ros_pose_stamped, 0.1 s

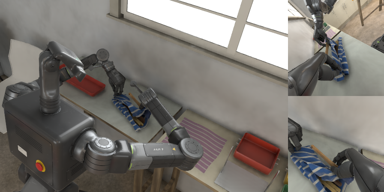R 527 -76 843, -4 39 -92, 100 -4 -6, 2, tips 20 40 124, 24 61 125, 6 54 124, -10 43 56, -22 42 51. L 544 116 831, 0 -8 -100, 11 99 -8, 0, tips 14 -44 124, 26 -49 125, 8 -54 127, -10 -43 56, -22 -42 51. Base. Camera -319 -608 1757, 65 41 -64, 58 -81 7
right_pose: {position: {x: 0.5272, y: -0.0757, z: 0.8429}, orientation: {x: -0.712, y: -0.672, z: -0.122, w: 0.161}}
right_gripper: {position: 0.0020}
right_thumb: {thumb_x: 0.0204, thumb_y: 0.0405, thumb_z: 0.1240}
right_index: {index_x: 0.0241, index_y: 0.0612, index_z: 0.1253}
right_middle: {middle_x: 0.0055, middle_y: 0.0538, middle_z: 0.1244}
right_ring: {ring_x: -0.0103, ring_y: 0.0427, ring_z: 0.0561}
right_little: {little_x: -0.0218, little_y: 0.0416, little_z: 0.0510}
left_pose: {position: {x: 0.5445, y: 0.1161, z: 0.8308}, orientation: {x: 0.053, y: 0.998, z: -0.039, w: 0.000}}
left_gripper: {position: 0.0000}
left_thumb: {thumb_x: 0.0136, thumb_y: -0.0436, thumb_z: 0.1242}
left_index: {index_x: 0.0261, index_y: -0.0493, index_z: 0.1254}
left_middle: {middle_x: 0.0075, middle_y: -0.0542, middle_z: 0.1272}
left_ring: {ring_x: -0.0097, ring_y: -0.0425, ring_z: 0.0560}
left_little: {little_x: -0.0218, little_y: -0.0419, little_z: 0.0509}
base: {forward: 0.0000, left: 0.0000, turn_left: 0.000}

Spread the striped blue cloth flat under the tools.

right_pose: {position: {x: 0.5273, y: -0.0776, z: 0.8429}, orientation: {x: -0.712, y: -0.673, z: -0.121, w: 0.160}}
right_gripper: {position: 0.0000}
right_thumb: {thumb_x: 0.0192, thumb_y: 0.0693, thumb_z: 0.1094}
right_index: {index_x: 0.0216, index_y: 0.0462, index_z: 0.1198}
right_middle: {middle_x: 0.0051, middle_y: 0.0422, middle_z: 0.1175}
right_ring: {ring_x: -0.0106, ring_y: 0.0423, ring_z: 0.0558}
right_little: {little_x: -0.0213, little_y: 0.0416, little_z: 0.0510}
left_pose: {position: {x: 0.5369, y: 0.1104, z: 0.8296}, orientation: {x: 0.053, y: 0.998, z: -0.037, w: 0.000}}
left_thumb: {thumb_x: 0.0194, thumb_y: -0.0745, thumb_z: 0.1082}
left_index: {index_x: 0.0186, index_y: -0.0340, index_z: 0.1181}
left_middle: {middle_x: 0.0043, middle_y: -0.0354, middle_z: 0.1165}
left_ring: {ring_x: -0.0099, ring_y: -0.0423, ring_z: 0.0559}
left_little: {little_x: -0.0215, little_y: -0.0419, little_z: 0.0508}
base: {forward: 0.0000, left: -0.0001, turn_left: 0.000}
